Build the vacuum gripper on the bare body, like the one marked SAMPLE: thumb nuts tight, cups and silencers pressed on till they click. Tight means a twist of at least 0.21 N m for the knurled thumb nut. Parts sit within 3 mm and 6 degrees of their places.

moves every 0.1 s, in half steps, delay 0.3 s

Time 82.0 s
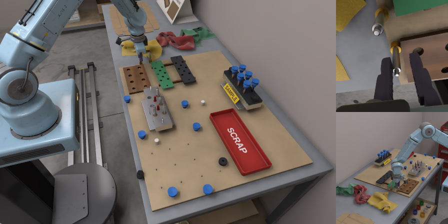C547 R462659494500600500528500404022e436547446

hold
hold
hold
hold
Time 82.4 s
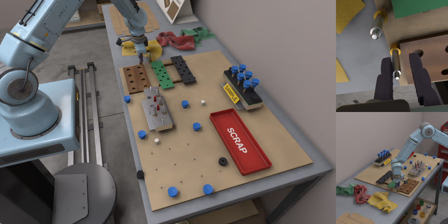C547 R462660493500600500528500404022e436547446

hold
R501498498
R500486496
R503474488
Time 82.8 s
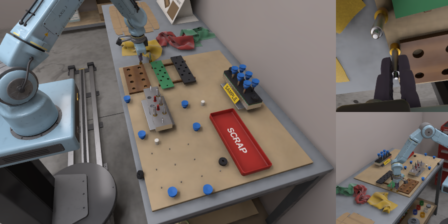C547 R462660494500600500528500404008e436547446

R506470466
R513472438
R518470422
R520470412
